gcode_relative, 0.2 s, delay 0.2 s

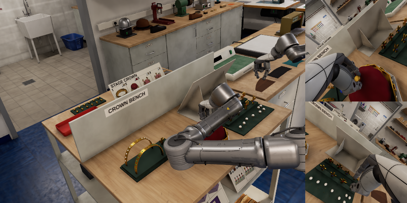R 541 -357 1130, 0 0 -100, 100 0 0, 6, tips 16 34 135, 17 66 135, 7 47 81, -11 43 72. L 587 35 1033, 1 1 -100, -97 25 0, 14, tips 16 -35 134, 25 -65 135, 7 -66 135, -11 -61 131. Base. Camera -81 898 1797, 68 -53 -50, -66 -74 -11

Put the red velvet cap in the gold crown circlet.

T1 G91 G1 X0.0 Y0.0 Z0.0 A0.0 B0.0 C0.0 S6.5
T2 G91 G1 X0.0 Y-0.1 Z-1.1 A0.0 B0.0 C0.0 S0.0
T2 M100 (thumb) 0.0 -1.5 -0.5
T2 M100 (index) -1.0 1.2 -1.2
